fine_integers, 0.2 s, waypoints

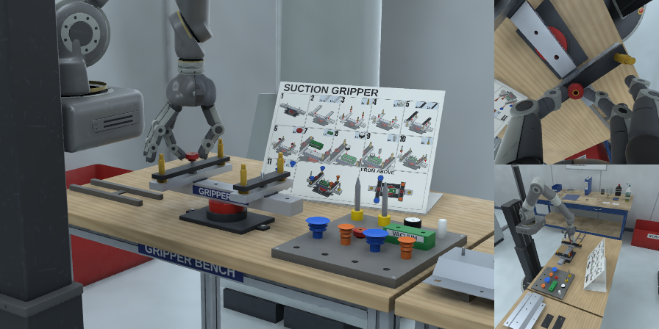R 483 81 149, -1 2 -100, -74 67 2, 26, tips 0 -27 176, 30 94 176, 0 22 178, -30 94 176. Base. Camera -924 -1084 555, 79 57 -24, 58 -81 -1
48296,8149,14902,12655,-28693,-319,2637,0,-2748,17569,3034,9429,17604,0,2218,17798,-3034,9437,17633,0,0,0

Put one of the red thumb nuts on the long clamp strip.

48320,8115,14251,12529,-28649,-488,1048,0,-1807,17293,3034,9439,17595,0,986,17370,-3034,9448,17624,0,-1,2
